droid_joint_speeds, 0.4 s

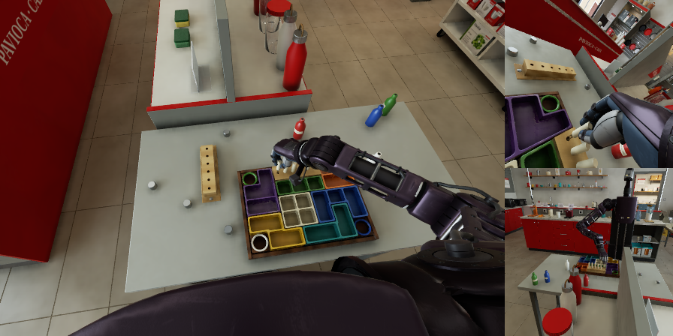R joints 21 51 -49 112 34 -48 23, 439 -144 109, 5 4 -100, 86 51 6, 4, tips 13 32 104, 20 48 105, 4 48 105, -9 36 47, -18 35 43. Torso joints 847. Base. Camera 115 -13 700, 48 -7 -88, -15 -99 0

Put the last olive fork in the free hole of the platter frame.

[-0.01, -0.01, -0.01, -0.03, -0.01, 0.03, -0.01, 1.00, 0.000, 0.000, 0.000, 0.000, 0.000, 0.000, 0.000, 0.000, 0.000, 0.000, 0.000, 0.000, 0.000, 0.000, 0.000, 0.000, 0.000, 0.000, 0.000]
